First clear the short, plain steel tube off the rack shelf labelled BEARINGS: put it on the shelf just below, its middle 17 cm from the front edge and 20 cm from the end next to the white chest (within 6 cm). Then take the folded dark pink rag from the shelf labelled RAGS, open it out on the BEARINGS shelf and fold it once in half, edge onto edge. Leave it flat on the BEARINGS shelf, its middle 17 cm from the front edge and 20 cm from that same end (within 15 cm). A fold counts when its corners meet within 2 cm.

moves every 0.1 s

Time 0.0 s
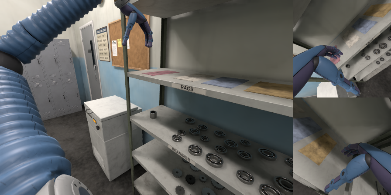C520 R615496334500600500577500564116t515473639i523611642m506611642r489611637e639480207 L490492402500600500423500436116t515527639i523389642m506389642r489389637e377510356

R500498498 L500498498
R496499495 L498502500501500500500t500497501i500504500m500504500r500504500
R491502490 L496508502502500501500t500494502i500507500m500507500r500507500
R482504483 L492519507503499502500t500491502i500510500m500510500r500510500
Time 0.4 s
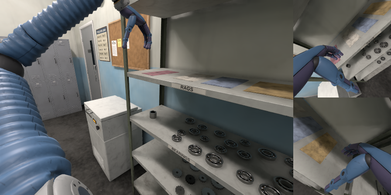C520 R612498332500600500577500564116t515473639i523611642m506611642r489612637e639480206 L489495404499600502423500436112t515522640i523395642m506395642r490394637e377512357

R472507475 L488530512505498504500t500492501i500510500m500510500r500510500
R465509470 L485538516507498505500t500494500i500505500m500505500r500505500
R462510468e498494486 L484541517507498505500t500498500i500501500m500501500r500503500
R467509471 L487536515506499505500t500490502i500506500m500503500
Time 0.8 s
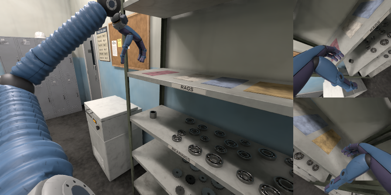C520 R598502320500600500577499564116t515473639i523611642m506611642r489612637e640478200 L482512412493599510425502434097t515514641i523402642m506402642r490402637e375531364

R476506477 L491527511505499504500t500499500i500502500m500502500
R483505482 L495519507504499503500m500501500e510540518
R485504484 L496516506504500503500i500498500e490507492
R483503483 L494516506504499503500e474482471
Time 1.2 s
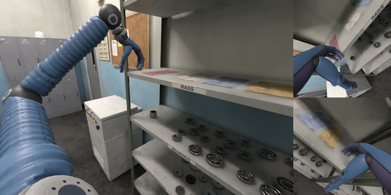C520 R590505313500600500577500564116t515473639i523611642m506611642r489612637e639477195 L479521416488598516426502433094t515513641i523404642m506404642r490402637e376544368

R475506480501499500500 L488525509505498503500e469481464
R468511481503497501500 L484537515506498504500e469485462
R468517492506495502500 L482543519507498505500
R471522504509492502500 L483545521507498505500
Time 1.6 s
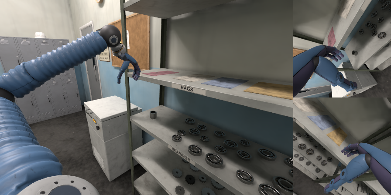C519 R579510309499600505574497567116t515473639i523611642m506611642r489612637e640476194 L474535423482596523427503431095t515513641i523404642m506404642r490403637e364537354

R475524513511490502500 L485545521507498505500
R477525517513489503500e510514512 L485545520508498505500
R477525518514489503500 L484544518508498505500
R477525517514489503500 L483543517508499505500e491485479
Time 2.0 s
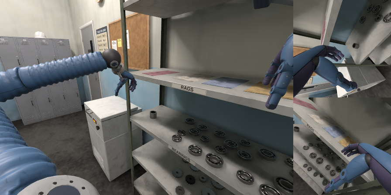C520 R568521317494597522563487576116t515473639i523611642m506611642r489612637e644482198 L466555433474591532429505430095t515513641i523404642m506404642r490403637e357533343

R476526517514489503500 L483544518508499505500e494487484
R476526518514489503500 L484544518508498505500e497495492
R478525519513489503500 L488543520507498505500e500501501
R479523518512489503500 L493541521506498504500e504505509
